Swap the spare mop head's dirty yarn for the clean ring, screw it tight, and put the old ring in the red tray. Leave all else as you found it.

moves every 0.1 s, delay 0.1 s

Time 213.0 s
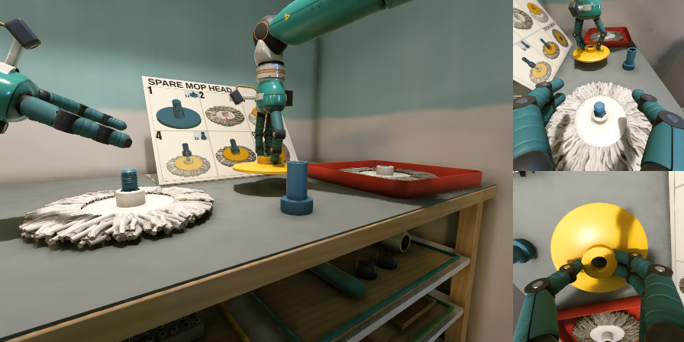C509 R507509382500600500476500597044t500470645i512530647m488530646e561444331 L451500337577538551552510415099t500559646i512442647m488442647e384500238

R500483500
R500486500
R499490500
R499493500
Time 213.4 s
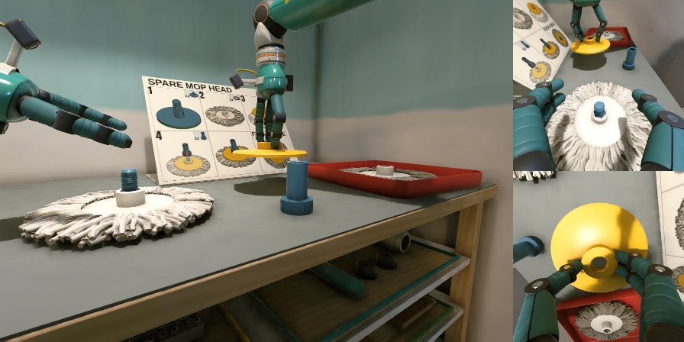C509 R507502382500600500476500597044t500470645i512530647m488530646e560442330 L451500337577538551552510415099t500559646i512442647m488442647e384500238

hold
hold
hold
B500501500
B500506500
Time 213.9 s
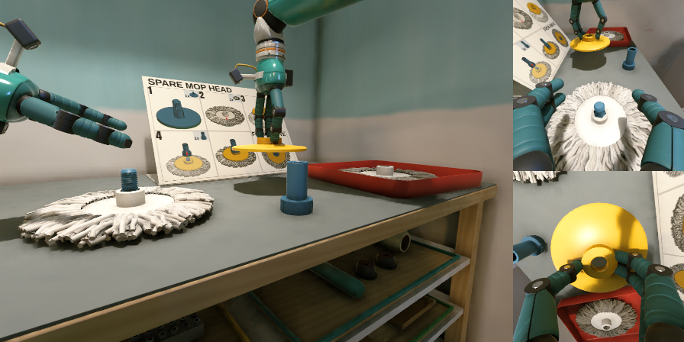C509 R506501382500600500476500597044t500470645i512530647m488530646e560441330 L451500336577538551552510415099t500559646i512442647m488442647e384500238

R500499500 B500512500
B500518500
B500523500
B500527500
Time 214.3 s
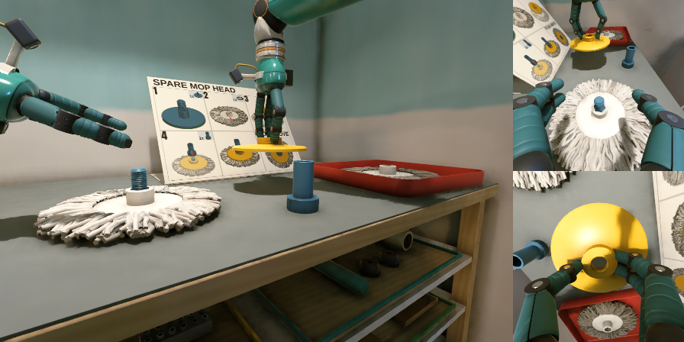C508 R503497381500600500475500597044t500470645i512530647m488530646e556438328 L448497336577538551552510415099t500559646i512442647m488442647e380496237

B500531500
B500533500
B500535500
B500535500
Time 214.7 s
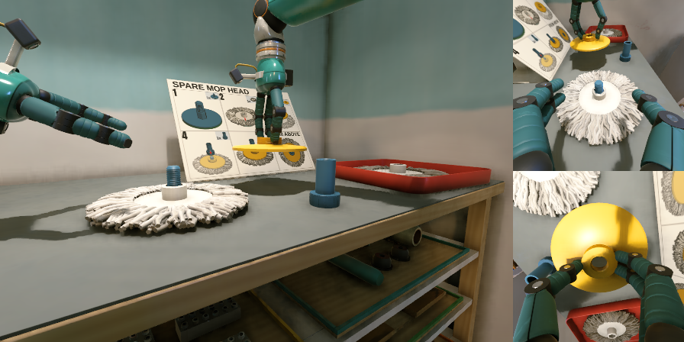C508 R503500379500600500475500597044t500470645i512530647m488530646e555441326 L447500334577538552552510415099t500559646i512442647m488442647e380499234

B500534500
B500532500
B500529500
B500525500
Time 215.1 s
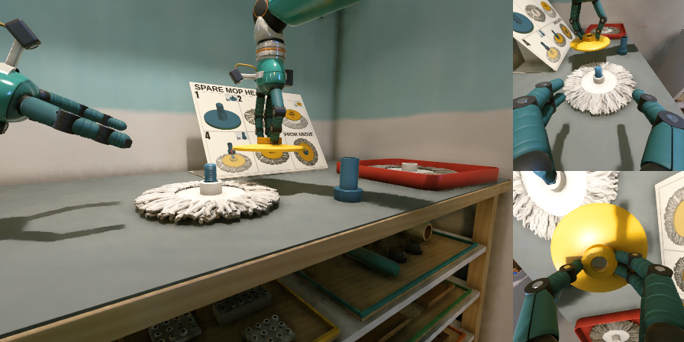C507 R505498378500600500475500597044t500470645i512530647m488530646e558438326 L449498332577538552553510415099t500559646i512442647m488442647e383497233

B500520500
B500514500
B500508500
hold
